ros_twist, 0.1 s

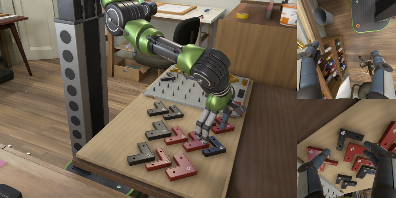R 639 -375 964, -1 1 -100, -41 -91 0, 83, tips 0 -50 145, 12 50 147, -12 50 146. L 137 201 956, 26 -10 -96, -94 22 -27, 126, tips 0 75 145, 12 -74 147, -12 -74 147. Base. Camera 713 -1052 1420, -35 81 -48, 91 41 3

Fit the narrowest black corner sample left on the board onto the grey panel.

right_twist: {linear: {x: 0.018, y: -0.027, z: -0.048}, angular: {x: -0.03, y: -0.01, z: -0.08}}
right_gripper: {position: 0.083}
right_thumb: {thumb_x: 0.000, thumb_y: 0.000, thumb_z: 0.000}
right_index: {index_x: 0.000, index_y: 0.000, index_z: 0.000}
right_middle: {middle_x: 0.000, middle_y: 0.000, middle_z: 0.000}
left_twist: {linear: {x: 0.000, y: 0.000, z: 0.000}, angular: {x: 0.00, y: 0.00, z: 0.00}}
left_gripper: {position: 0.126}
left_thumb: {thumb_x: 0.000, thumb_y: 0.000, thumb_z: 0.000}
left_index: {index_x: 0.000, index_y: 0.000, index_z: 0.000}
left_middle: {middle_x: 0.000, middle_y: 0.000, middle_z: 0.000}
cmd_vel: {linear: {x: 0.000, y: 0.000}, angular: {z: 0.00}}
